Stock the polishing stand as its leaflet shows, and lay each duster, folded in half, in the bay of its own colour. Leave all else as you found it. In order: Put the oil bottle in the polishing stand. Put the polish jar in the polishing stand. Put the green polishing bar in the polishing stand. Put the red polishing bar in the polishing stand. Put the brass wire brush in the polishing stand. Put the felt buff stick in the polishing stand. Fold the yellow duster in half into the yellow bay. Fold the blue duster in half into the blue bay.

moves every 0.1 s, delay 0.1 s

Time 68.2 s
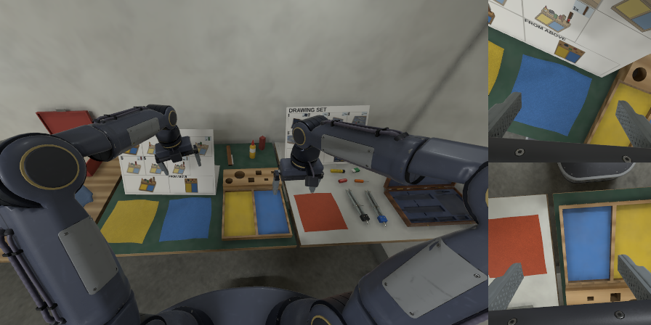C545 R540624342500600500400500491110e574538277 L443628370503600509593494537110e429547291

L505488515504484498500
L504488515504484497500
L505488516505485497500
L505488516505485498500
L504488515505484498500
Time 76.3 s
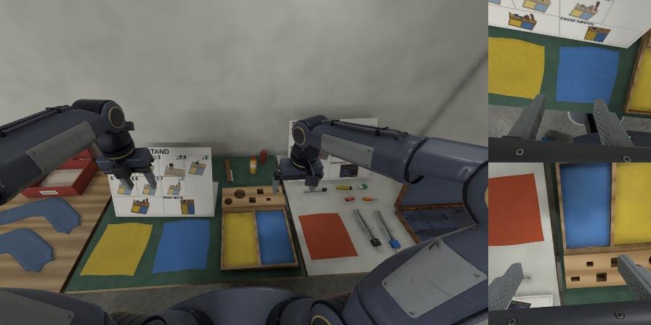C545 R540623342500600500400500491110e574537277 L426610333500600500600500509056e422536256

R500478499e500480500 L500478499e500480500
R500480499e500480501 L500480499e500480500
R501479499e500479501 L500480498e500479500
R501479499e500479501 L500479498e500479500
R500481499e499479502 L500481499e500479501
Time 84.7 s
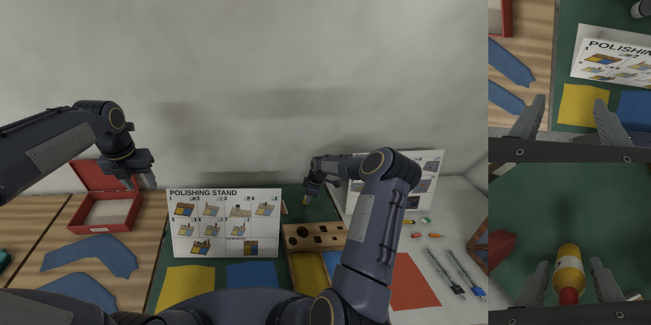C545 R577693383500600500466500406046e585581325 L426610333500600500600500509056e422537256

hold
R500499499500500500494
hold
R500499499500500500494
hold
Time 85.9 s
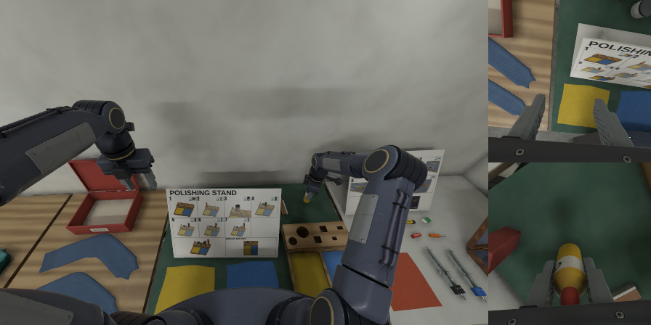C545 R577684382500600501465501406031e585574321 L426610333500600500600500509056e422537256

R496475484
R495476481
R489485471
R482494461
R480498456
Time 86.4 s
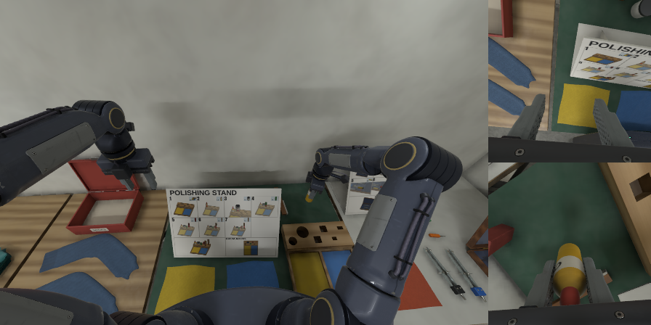C545 R573674370500600501465501406031e584562311 L426610333500600500600500509056e422537256

R480499455
R480500455
R480500455
R481499455
R481498457
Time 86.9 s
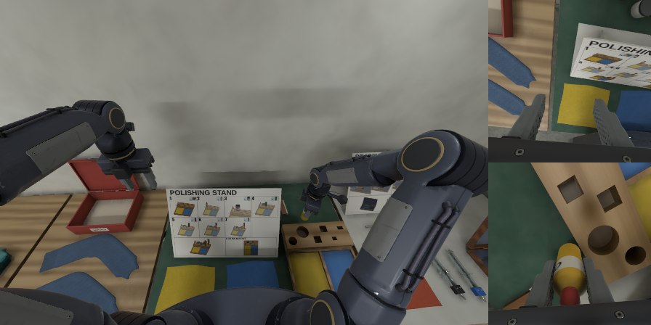C545 R564674349500600501465501406031e581553303 L426610333500600500600500509056e422537256

R482499466
R482500476
R482501481
R482502482
R486506487
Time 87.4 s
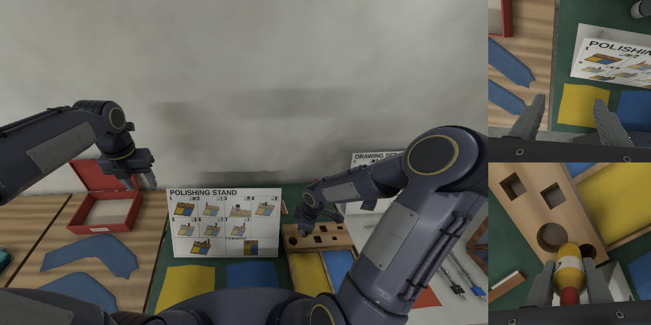C545 R553674332500600501465501406031e575548299 L426610333500600500600500509056e422537256

R492510493
R497508497
hold
hold
hold
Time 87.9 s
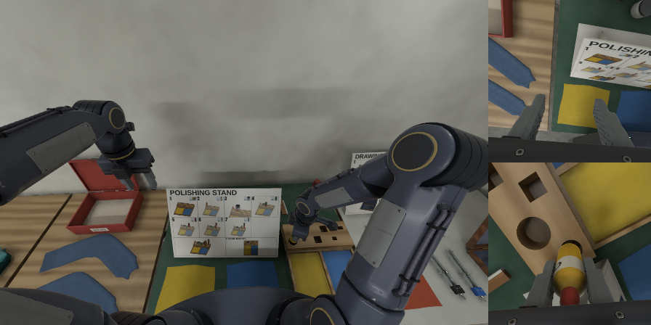C545 R550677329500600501465501406031e573549302 L426610333500600500600500509056e422537256

R500503498
R499507497
hold
hold
hold
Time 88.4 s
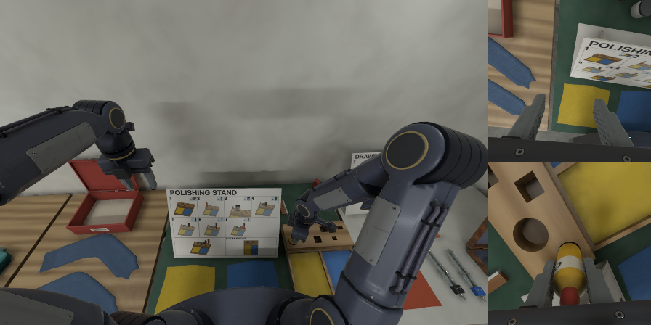C545 R550679329500600501465501406031e572549303 L426610333500600500600500509056e422537256

R500500499
hold
R500501498
R500503498e501503504
R500505498e501504506
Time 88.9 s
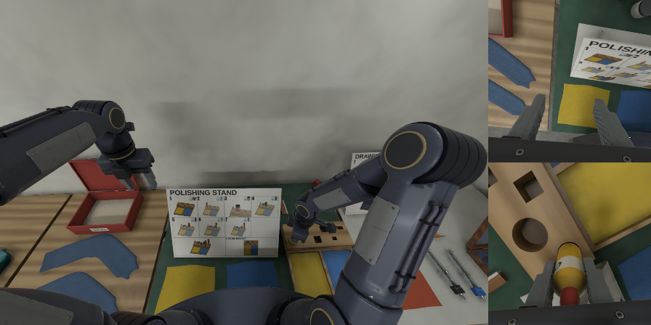C545 R550680328500600501465501406031e572550304 L426610333500600500600500509056e422537256

R500505499
R499505499
R499505499
R500505500
R500505499
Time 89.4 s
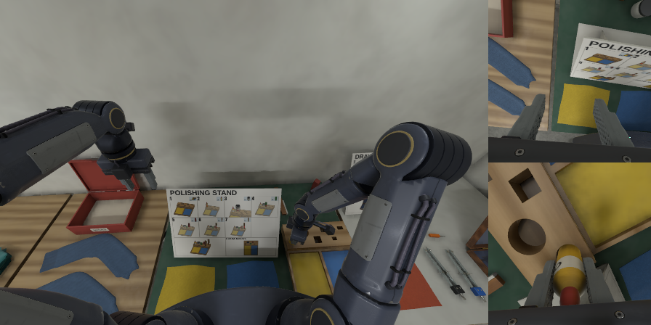C545 R550683328500600501465501406031e570552307 L426611333500600500600500509056e422537256

R500505499
R500505499
R500505499
R500505499
R500505499
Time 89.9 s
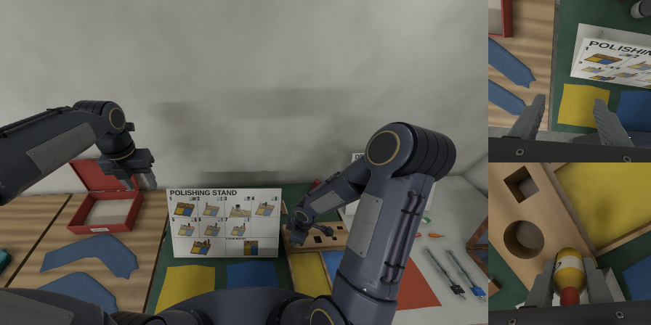C545 R550687328500600501465501406031e569554310 L426611333500600500600500509056e422537256

R500505499
R500505499
R500505499
R500506499
R500506499
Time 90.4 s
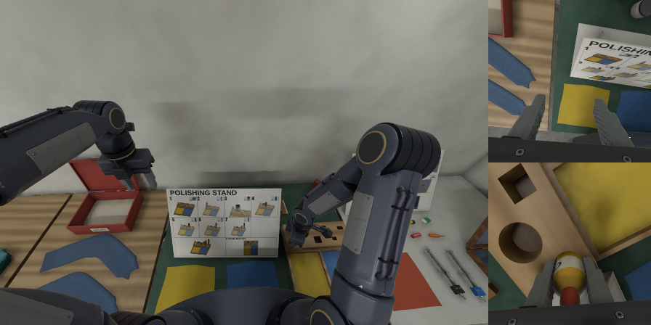C545 R550690328500600501465501406031e566556313 L426611333500600500600500509056e422537256

R500505499
R500499499
hold
hold
hold
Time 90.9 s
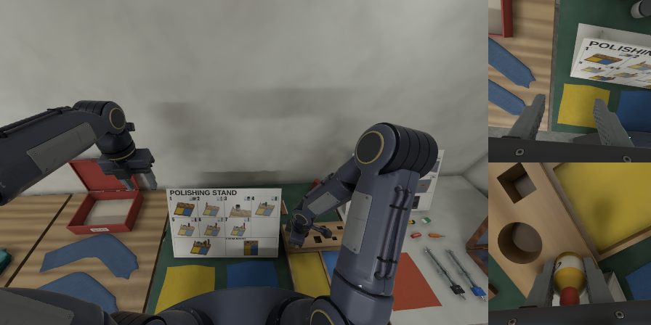C545 R550690328500600501465501406031e567556313 L426611333500600500600500509056e422537256

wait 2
R500499498500500500540
R500499498500500500540
R500499498500500500540
R500499499500500500537
hold
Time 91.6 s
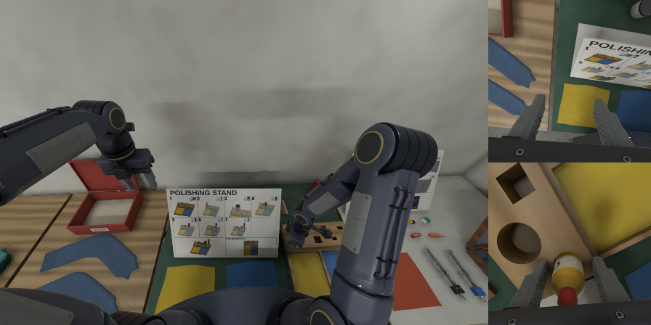C545 R550690328500600501465501406067e566556313 L426611333500600500600500509056e422537256

hold
hold
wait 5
R500501499
hold
R501500499
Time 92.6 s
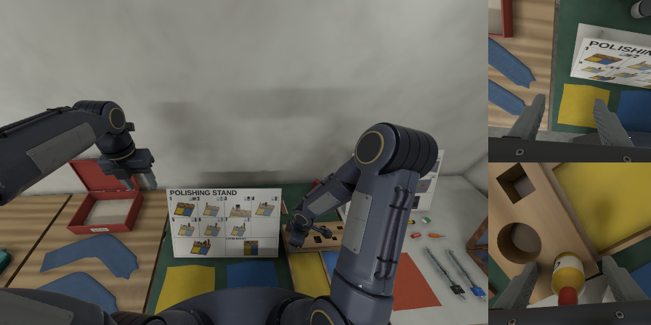C545 R550690328500600501465501406075e566556314 L426611333500600500600500509056e422537256

hold
hold
R500479499
R501461500499499500500
R504460501
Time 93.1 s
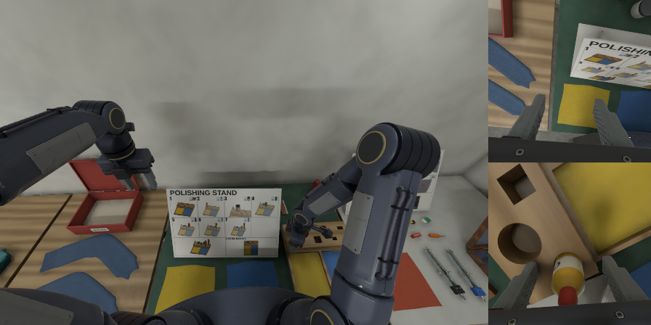C545 R550684328500600501465501406075e572551305 L426611333500600500600500509056e422537256

R506470503
R506473505500500500500
R505474504
R503483501
R501494499
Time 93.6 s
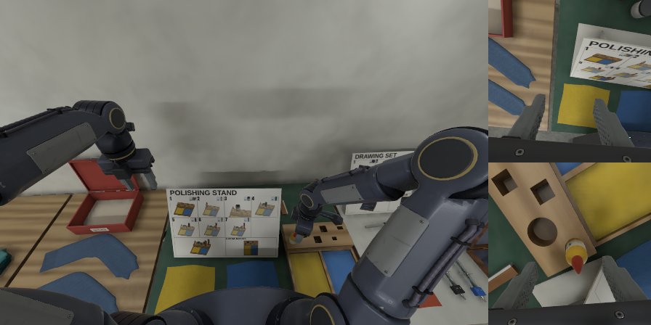C545 R553668330500600500466500406075e578545293 L426611333500600500600500509056e422537256

hold
hold
R510493516500494500500
R519486533500488500500
R523483540500485500500
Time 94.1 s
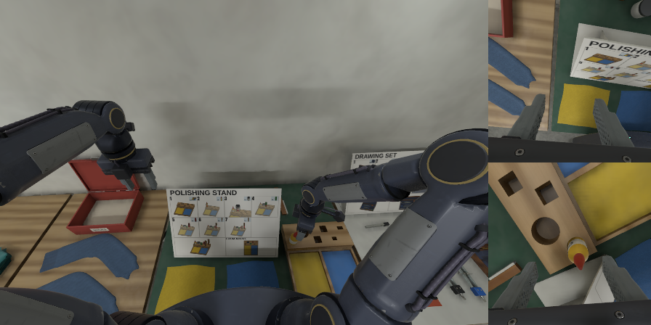C545 R554667333501600500469500405075e579546293 L426611333500600500600500509056e422537256

R521483539500485500500
R511488538501487500500
R500495537501489500500
R496499537500490499500
R495500538500491499500
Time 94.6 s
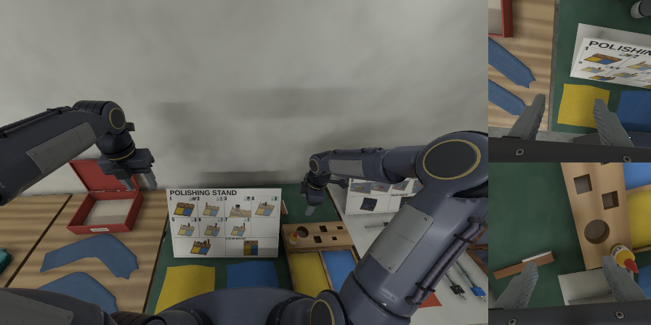C545 R561660354500600500494500400075e582550299 L426611333500600500600500509056e422537256

R495500537501491500500
R493500537501491500500
R480499532501494500500
R466499528
R458500526
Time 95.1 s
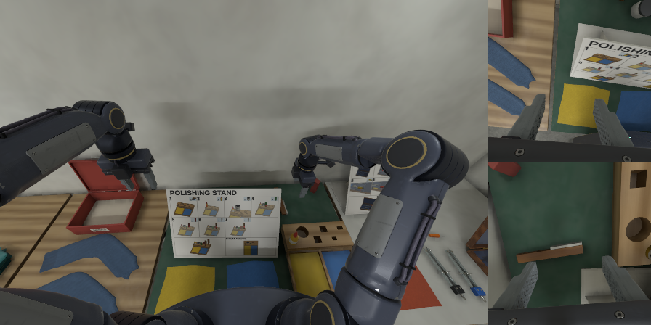C545 R556660374500600500509500400075e579559312 L426611333500600500600500509056e422537256

R456501523
R455501513
R452500502
R451499496
R451499495
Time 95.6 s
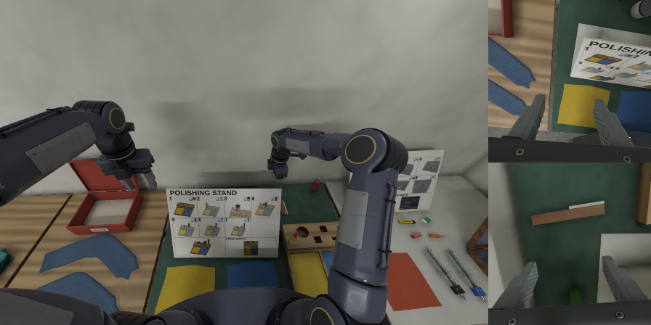C545 R529661382501600500509500400075e562565323 L426611333500600500600500509056e422537256

R450500496
R449500497
R450499498
R451499498
R454504497
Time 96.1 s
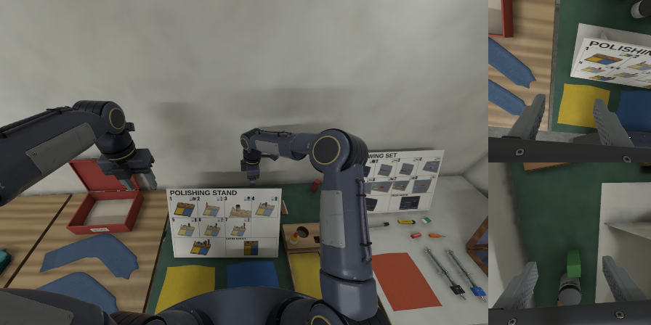C545 R502661381501600500509500400075e546569326 L426611333500600500600500509056e422537256

R455511496
R457515496
R460515496
R475510497
R491503498
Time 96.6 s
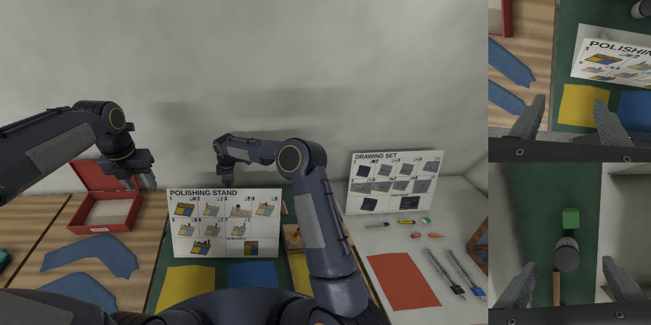C545 R479667379501600500510500400075e530578329 L426611333500600500600500509056e423537256

hold
hold
hold
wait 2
R502499500
hold
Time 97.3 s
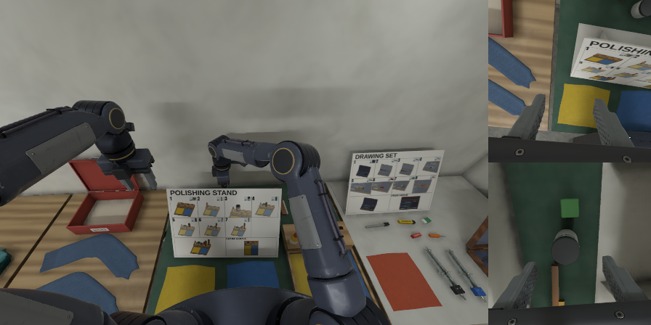C545 R478668379501600501509501400075e530578329 L426611333500600500600500509056e423537256

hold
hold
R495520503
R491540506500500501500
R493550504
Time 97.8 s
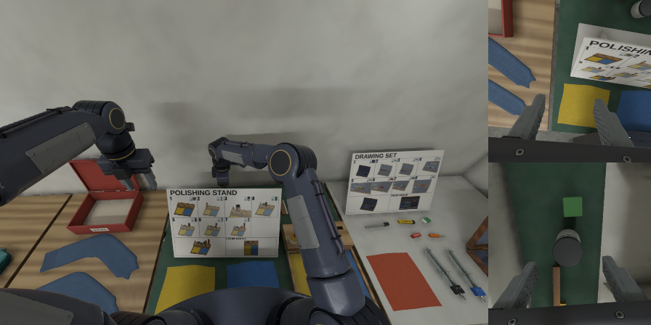C545 R477673380501600500509500400075e529580330 L426611333500600500600500509056e422537256

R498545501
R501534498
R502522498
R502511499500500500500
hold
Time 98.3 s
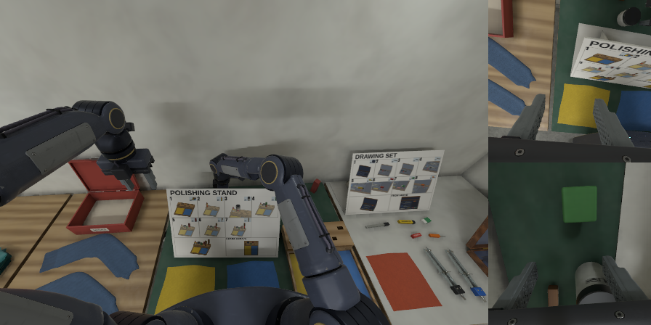C545 R476692381500600500509500400075e525594334 L426611333500600500600500509056e423537256

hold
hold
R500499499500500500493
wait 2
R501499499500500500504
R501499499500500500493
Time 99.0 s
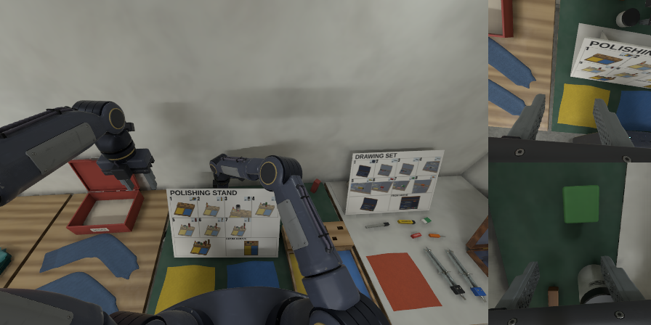C545 R476692381500600500509500400068e525594334 L426611333500600500600500509056e423537256

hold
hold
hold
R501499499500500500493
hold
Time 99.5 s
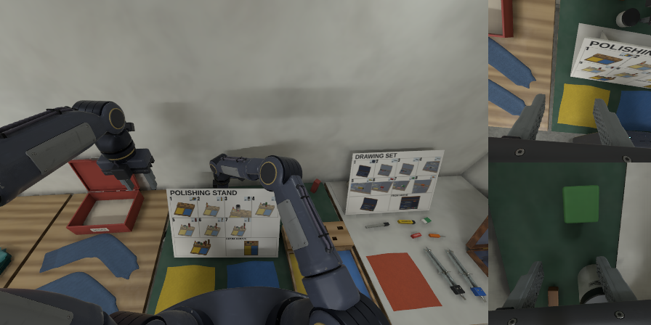C545 R476692381500600500509500400055e525594334 L426611333500600500600500509056e423537256

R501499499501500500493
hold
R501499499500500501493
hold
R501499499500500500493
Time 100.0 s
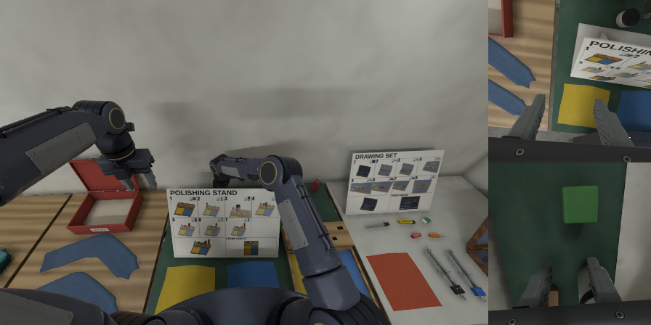C545 R476692380500600500509500400040e525594334 L426611333500600500600500509056e423537256

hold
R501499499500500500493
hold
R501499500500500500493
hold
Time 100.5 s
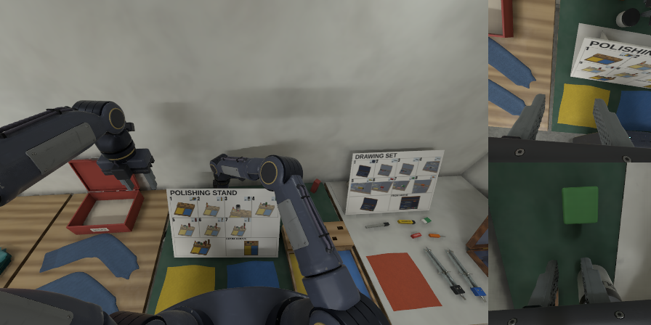C545 R476692380500600500509500400020e525594334 L426611333500600500600500509056e423537256

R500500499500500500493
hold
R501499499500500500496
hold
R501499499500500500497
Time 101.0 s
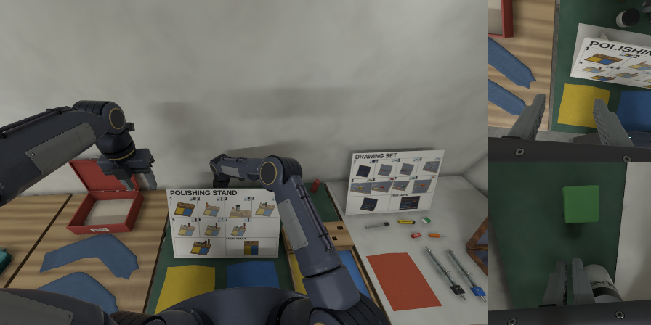C545 R476692381500600500509500400006e525594334 L426611333500600500600500509056e423537256

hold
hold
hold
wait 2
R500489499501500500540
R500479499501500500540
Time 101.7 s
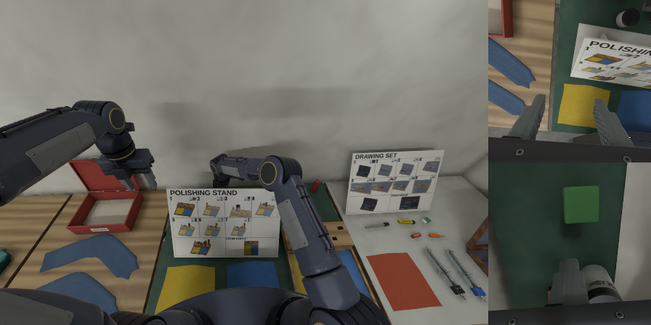C545 R476692380500600500509500400000e525594334 L426611333500600500600500509056e423537256

R500473499501500501540
R499476497500500501540
R495480494500500500540
R489483490500500500540
R486485487500500500540
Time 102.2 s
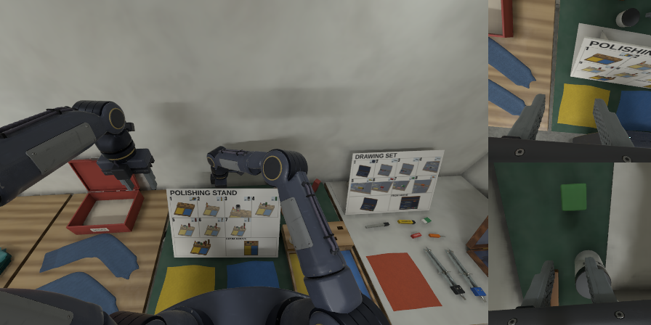C545 R474680379500600501509501400042e526586331 L426611333500600500600500509056e423537256

R487489486
R485497485
R483504484
R489506488
hold
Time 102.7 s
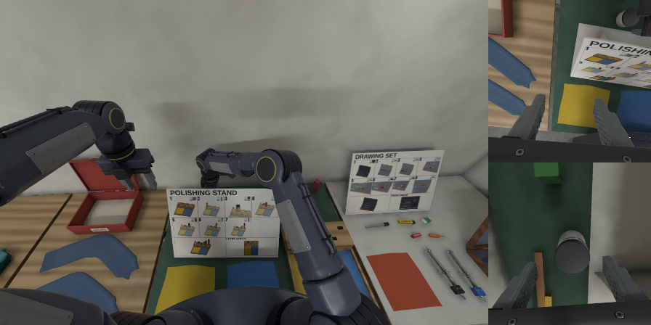C545 R465679371500600501509501400075e521583328 L426611333500600500600500509056e423537256

hold
hold
R500515500
R499531501
R500536501
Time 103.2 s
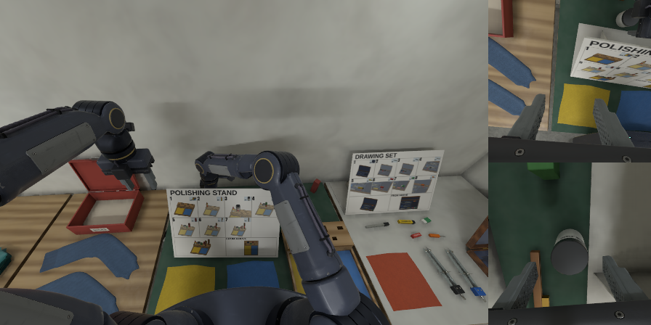C545 R465685371500600501509501400075e519588330 L426611333500600500600500509056e423537256

R501528501500500500500
R502516499
hold
hold
hold
R500498500500499500496
